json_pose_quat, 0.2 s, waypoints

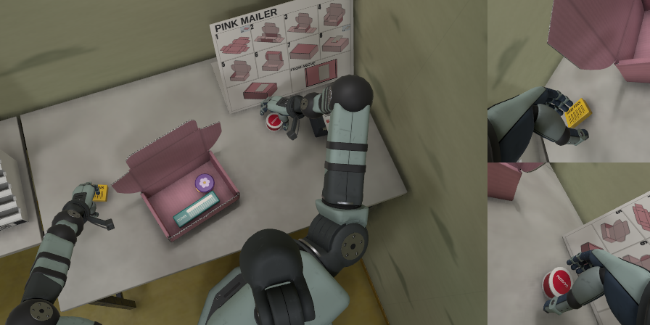R 454 -406 836, -2 8 -100, 98 18 0, 72, tips 13 -3 104, 18 81 105, 3 82 105, -11 82 102. L 577 149 888, -1 0 -100, -82 57 1, 47, tips 13 -10 105, 18 -70 105, 3 -69 105, -10 -70 102. Base. Camera 75 55 2143, 24 -22 -95, -66 -75 0
{"right": {"position": [0.454, -0.406, 0.836], "rotation": [0.033, -0.640, -0.767, -0.026], "gripper": 0.072, "thumb": [0.013, -0.003, 0.104], "index": [0.018, 0.081, 0.105], "middle": [0.003, 0.082, 0.105], "ring": [-0.011, 0.082, 0.102]}, "left": {"position": [0.577, 0.149, 0.888], "rotation": [0.004, 0.465, -0.885, -0.003], "gripper": 0.047, "thumb": [0.013, -0.010, 0.105], "index": [0.018, -0.070, 0.105], "middle": [0.003, -0.069, 0.105], "ring": [-0.010, -0.070, 0.102]}, "base": [0.000, 0.000, 0.000]}

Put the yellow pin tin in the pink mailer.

{"right": {"position": [0.454, -0.406, 0.829], "rotation": [0.030, -0.635, -0.771, -0.026], "middle": [0.003, 0.081, 0.105], "ring": [-0.010, 0.081, 0.102]}, "left": {"position": [0.622, 0.144, 0.863], "rotation": [0.001, 0.438, -0.899, 0.000], "gripper": 0.048, "thumb": [0.013, -0.009, 0.105], "middle": [0.003, -0.068, 0.105]}}
